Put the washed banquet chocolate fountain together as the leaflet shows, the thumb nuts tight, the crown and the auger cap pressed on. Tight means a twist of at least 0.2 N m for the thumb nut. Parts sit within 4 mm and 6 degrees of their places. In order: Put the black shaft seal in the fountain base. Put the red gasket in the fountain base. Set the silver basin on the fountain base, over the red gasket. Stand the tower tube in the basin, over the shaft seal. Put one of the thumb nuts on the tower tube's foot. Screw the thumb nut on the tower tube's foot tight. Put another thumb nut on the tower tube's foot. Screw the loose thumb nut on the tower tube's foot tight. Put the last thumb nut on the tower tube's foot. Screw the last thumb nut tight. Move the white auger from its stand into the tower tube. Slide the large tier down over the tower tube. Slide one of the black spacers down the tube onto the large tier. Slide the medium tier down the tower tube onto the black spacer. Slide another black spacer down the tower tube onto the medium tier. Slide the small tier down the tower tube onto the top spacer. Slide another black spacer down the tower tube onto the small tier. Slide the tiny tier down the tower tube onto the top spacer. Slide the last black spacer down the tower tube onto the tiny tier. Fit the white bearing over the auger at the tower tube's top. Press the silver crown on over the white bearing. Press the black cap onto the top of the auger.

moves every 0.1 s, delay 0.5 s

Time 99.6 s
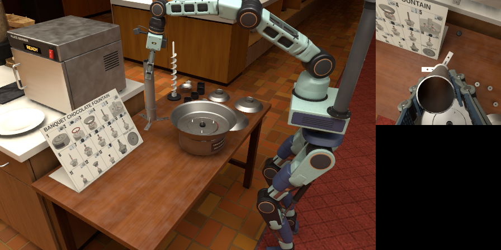C533 R456640566480598499498500600043e557571549

R501493500e500494500
R501492500
R501491500e500493500
R501493500
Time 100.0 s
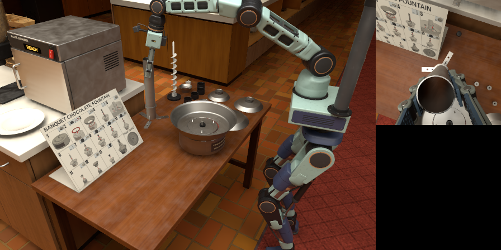C533 R456637566480598499498500600043e557569549

R500493500e500494500
R501493500
R501492500e500493500
R501492500
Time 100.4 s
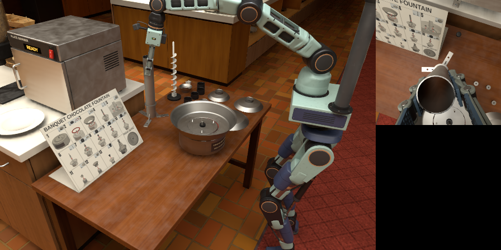C533 R456635566480598499498500600043e557566549

R501492500e500494500
R501493500
R501493500e500494500
R501493500
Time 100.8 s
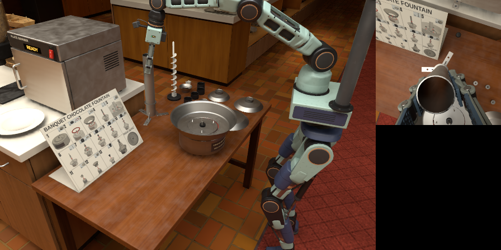C533 R456633566480598499498500600043e557564549

R501493500e500493500
R501493499
R501493500e500494501
R501494500
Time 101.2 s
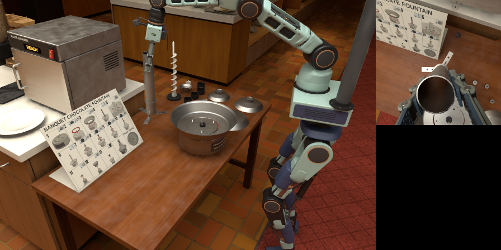C533 R456631566480598499498500600043e557562549

R500493500e500495500
R501494499
R501494499e500495500
R501494500
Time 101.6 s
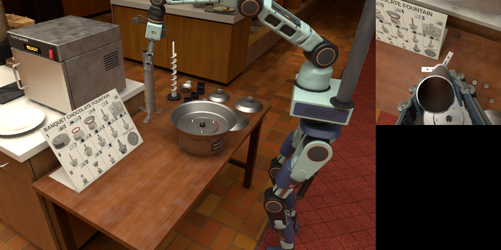C533 R456629565480598499498500600043e557560549

R500493501e500496501
R501495500
R501495500
R501495499e500497500
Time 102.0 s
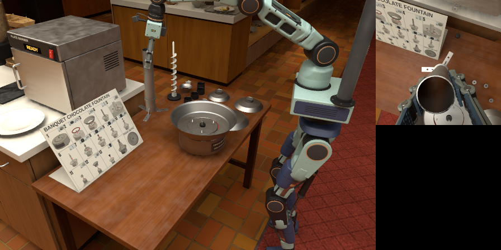C533 R456628565480598499498500600043e557559549

R501494500
R501495500e500496500
R501495500
R500495500
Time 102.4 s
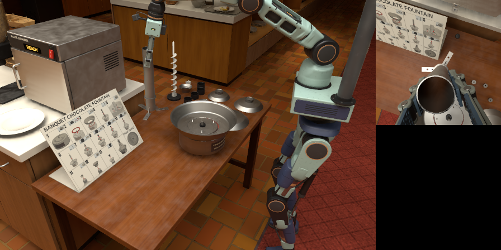C533 R456626566480598499498500600043e557558549

R501495500e500497500
hold
R501496500
R501496500
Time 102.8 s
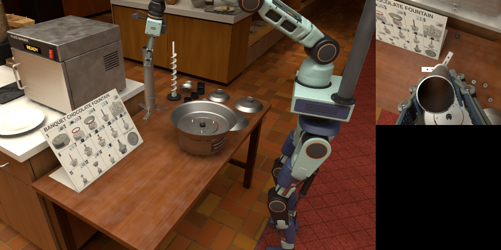C533 R456625566480598499498500600043e557556549

Re500497500
R501496500
hold
hold
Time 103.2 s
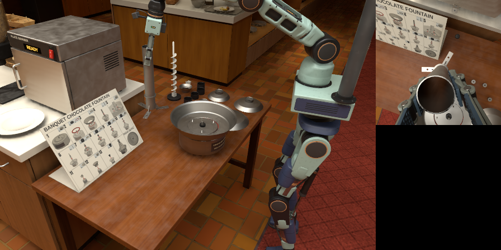C533 R456624566480598499498500600043e557556549

R501496500
R501496500
hold
hold
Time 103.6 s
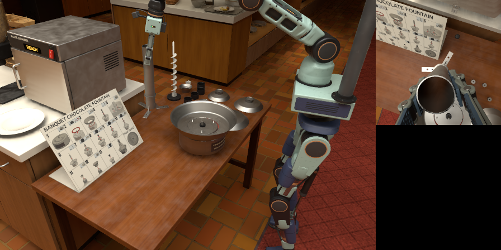C533 R456624566480598499498500600043e557555549

R502497500
R504496500
R506494499
R507493499
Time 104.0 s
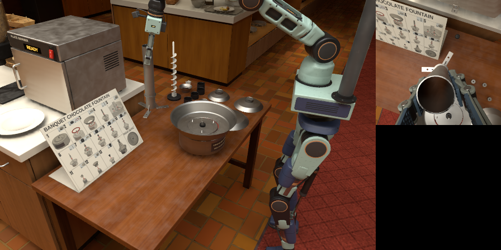C533 R456623566480598499498500600043e557555549

R509493499
R510493500
R512492500
R513493499
R514494499
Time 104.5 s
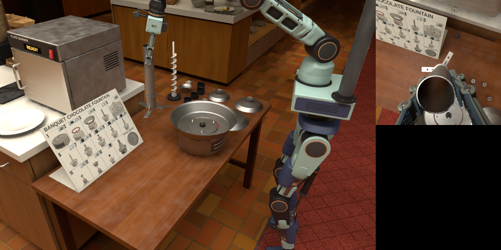C533 R458622565480598499498500600043e559552548

R515496499500499499500
R517497499
R518497498500499500500
R518497498500499500500
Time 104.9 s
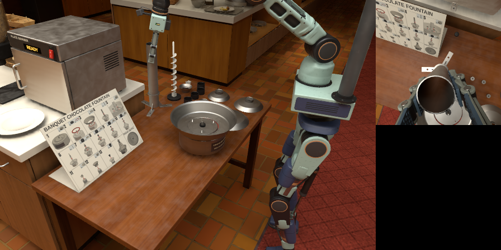C533 R462621565479598499498500600043e563546546

R519497498500498499500
R519498499
R518498499500499500500
R519497498500499500500
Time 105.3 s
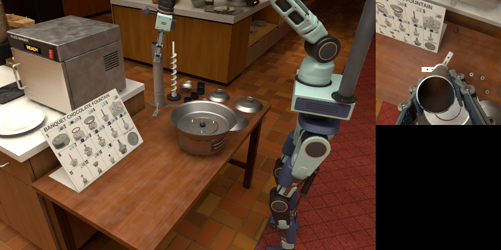C533 R468620565480598499497500600043e569540545

R519497498
R519498499500499499500
R518498500500498499500
R518498499
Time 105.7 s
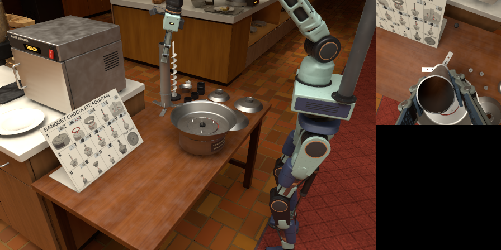C533 R476620564480598499495500600043e575534544

R518497498499499500500
R519497498499498500500
R519498499
R518498499500499499500
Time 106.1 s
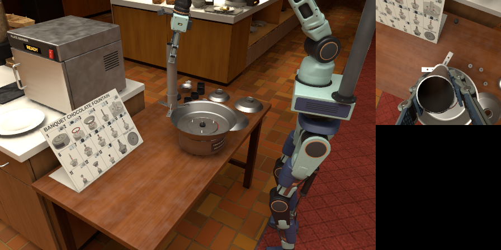C533 R484620563480598499493500600043e582529544

R518498498500499499500
R518498499
R518498499500499500500
R519498498500498499500
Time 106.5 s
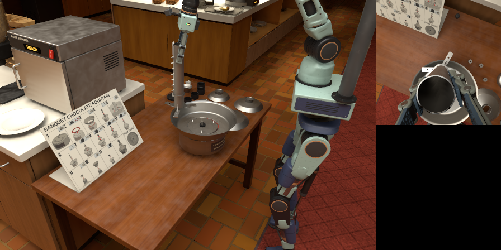C533 R492620563479598498491500600043e589525544

R518498498
R518497498500499500500
R518497499500499500500
R518498499499498500500
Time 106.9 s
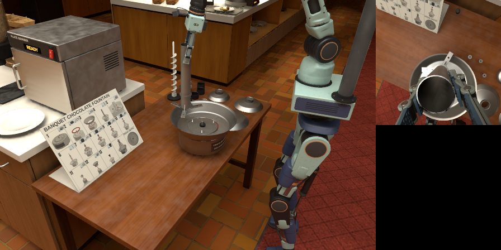C533 R500621562480598498489500599043e595521545

R516500499
R515501499
R514502499
R512504499500499499500
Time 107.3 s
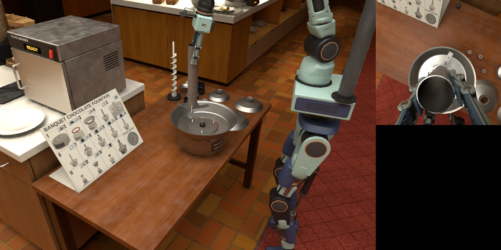C533 R507620561480598498487500599043e602519545

R510506500
R507508500
R505508499
R505509499
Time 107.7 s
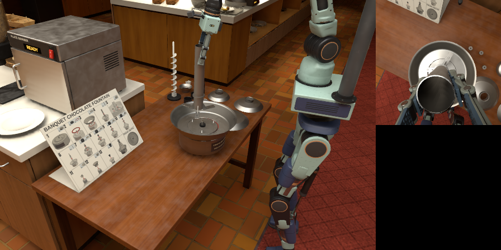C533 R514621561480598497486500599043e607517546

R503509500
R502509500
R500509500e493500496
R500508499
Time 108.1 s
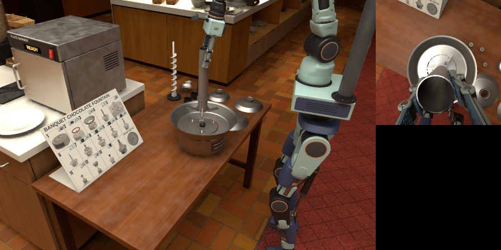C533 R518625561480598496485501599043e608517547

R501509499
R501509500
R501508500
R500506500
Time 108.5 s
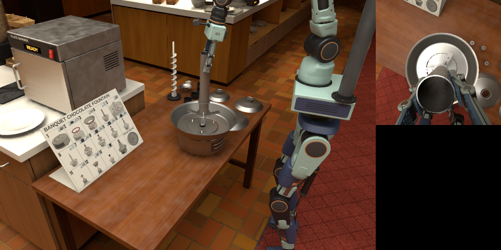C533 R519630560481598496485501599043e605517546

R501505500
R501504500
R500502500
hold
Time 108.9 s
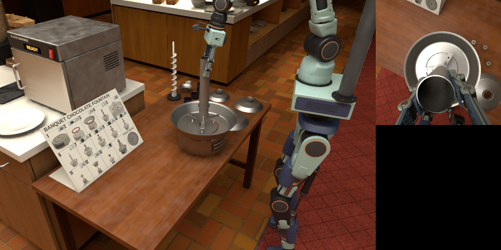C533 R519635560481598496485501599043e603518545

R501498501
hold
hold
hold
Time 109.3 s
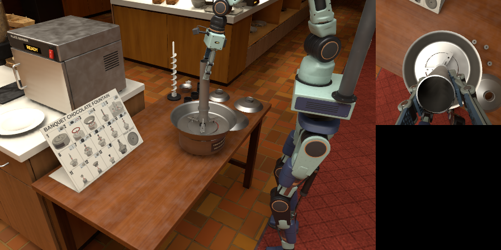C533 R519638560481598496485501599043e601518545

hold
hold
R500499500
R499500500
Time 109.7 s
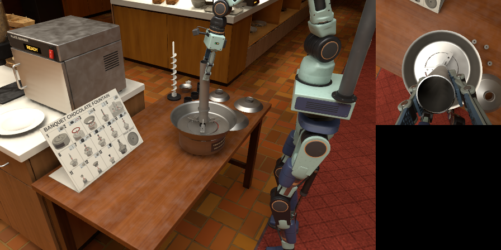C533 R519638560481598496485501599043e601518545

R499500500
R499500500
hold
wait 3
R500499500
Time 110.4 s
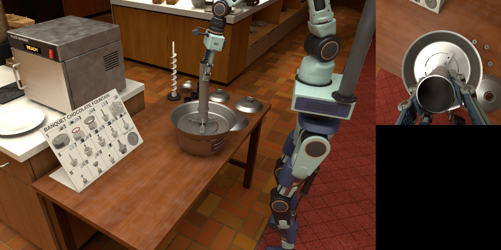C533 R518639560481598496485501599043e600519545

R500500500
R501501500
R501500500
R501500500
R500500500
R500501500
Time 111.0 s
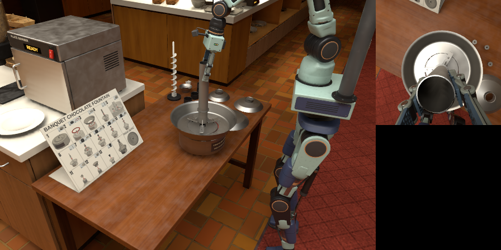C533 R518640560481598497485501599043e599519545

R500500500
R501500500
R501500500
R501500500
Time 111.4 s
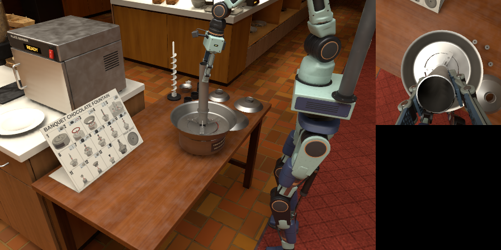C533 R518641560481598496485501599043e599519545

R501500500
R501501500
R500501500
R500502500500500500500
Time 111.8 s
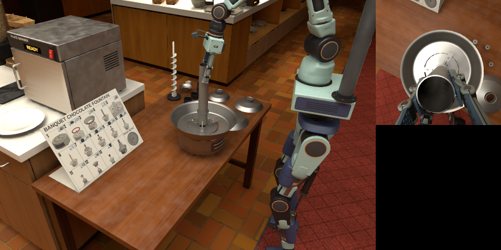C533 R518642560481598496485501599043e598519545

R500498500
hold
R499498501
hold
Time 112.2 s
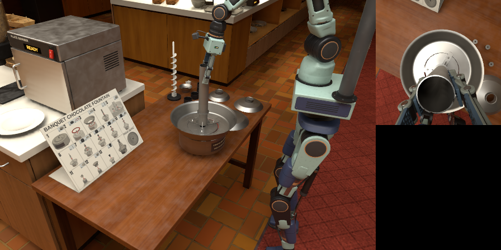C533 R518643560480598497485500599043e598519545

hold
hold
R500499500
R500500500
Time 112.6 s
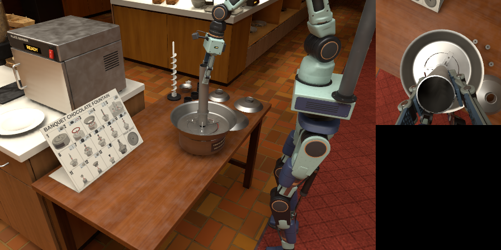C533 R518643560481598497485501599043e598520545

hold
R500501501
hold
hold
R499501500
hold
R500498500
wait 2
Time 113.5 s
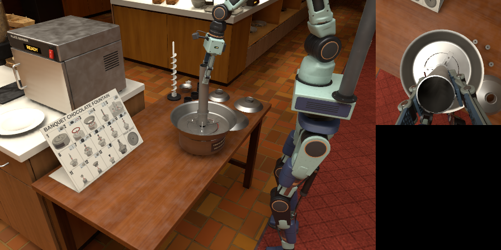C533 R518643560480598496485500599043e598519545

hold
R500500500500500500519
hold
hold
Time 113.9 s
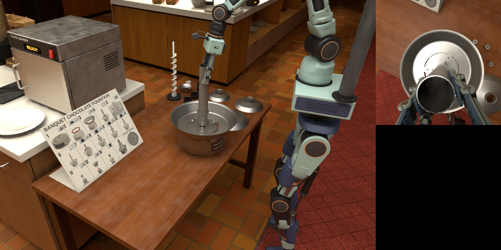C533 R518643560480598497485500599043e598519545

hold
hold
hold
hold
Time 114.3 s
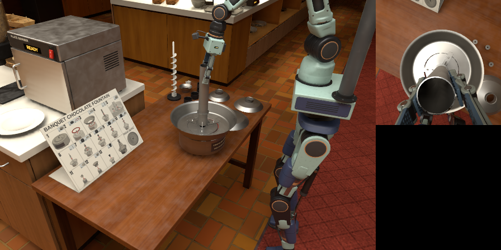C533 R518643560480598497485500599053e598519545

hold
R500501500
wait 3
R503502501
R506503501
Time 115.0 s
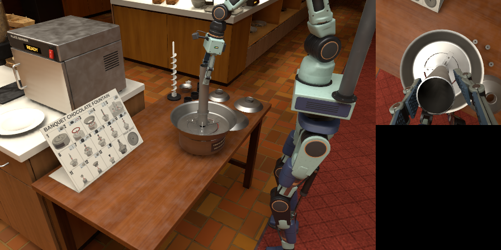C533 R518643560480598497485500599062e598520545

R510502502
R514500503
R519500504
R521501504
R520503508
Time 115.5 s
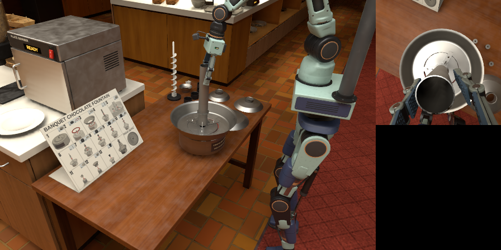C533 R519644561480598497485500599062e598519545

R517505514
R513509521500500500500
R510513526
R507517533500501500500
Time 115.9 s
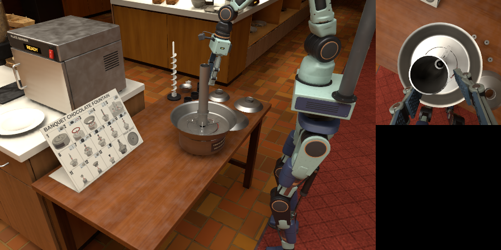C533 R527644562480598497485500599062e604517547

R504519538
R502521539500500501500
R502522538500500501474
R500524536
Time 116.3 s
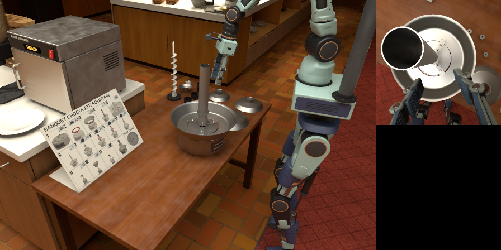C533 R533648570480598496485500599062e604517550

R498527534
R497530532
R496532530
R494533528
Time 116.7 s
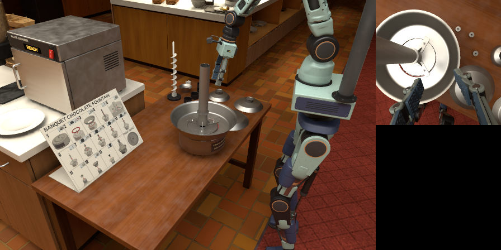C533 R535657587479598496485501599060e595521559

R492534527e480525528
R492535527
R493534527
R494534527
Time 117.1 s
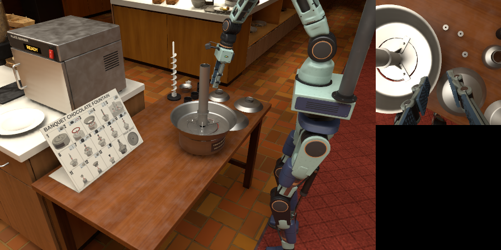C533 R534670601479598496485501599036e585530572

R493535525
R493534521
R493533517e490529520
R493531513
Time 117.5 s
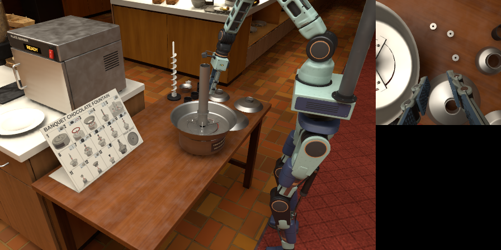C533 R530685613479598496485501599036e577542585

R493530509
R493528505
R494526501
R495522499
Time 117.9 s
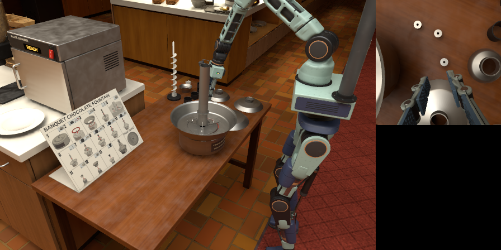C533 R528700623479598496485501599036e572556595

R496519499
R497514499
R498510500
R498505500
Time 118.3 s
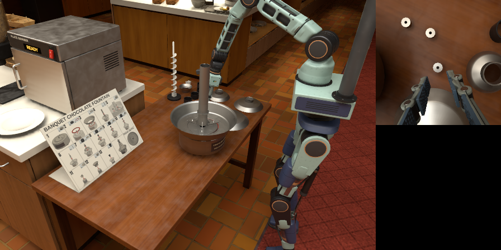C533 R525713625479598496485501599036e568567600

hold
hold
hold
hold
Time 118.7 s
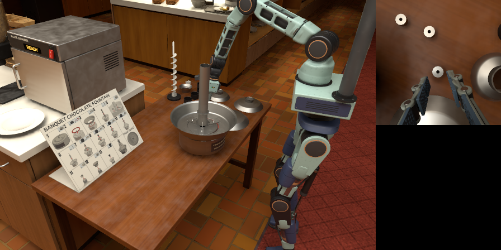C533 R523720625479598496485501599036e567573602

R499503500
R498507500
R497512499
R496514499e496512501
R497513499500500501500
R497510500
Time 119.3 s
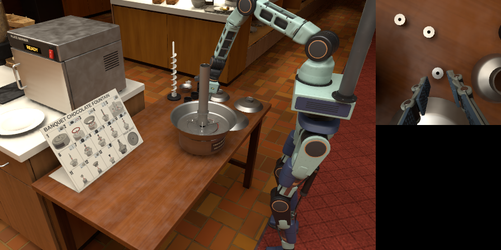C533 R523720625479598496486500599036e566574602

R498507500
hold
R499501500
hold
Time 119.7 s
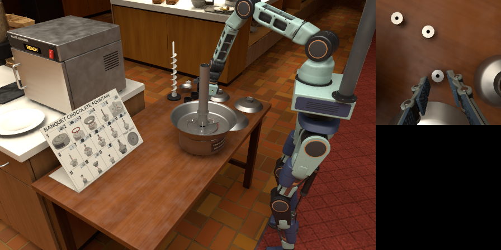C533 R522726624479598496485501599036e565579603

hold
hold
hold
R500500500500500500478
